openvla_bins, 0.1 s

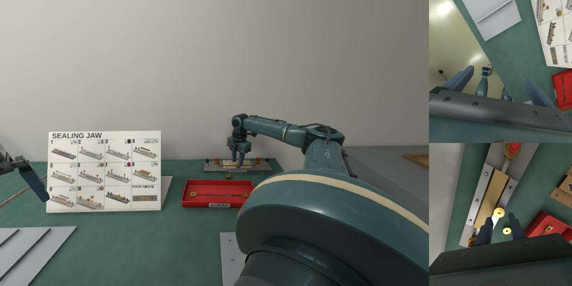R 114 92 714, 1 89 46, 64 35 -68, 34. L -378 124 241, 0 88 47, 63 -36 69, 110. Base. Head -51 28. Camera 1310, 0 -88 -47

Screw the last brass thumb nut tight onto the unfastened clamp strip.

123 130 124 128 94 111 80 128 128 128 128 128 128 255 128 128 128 128 128
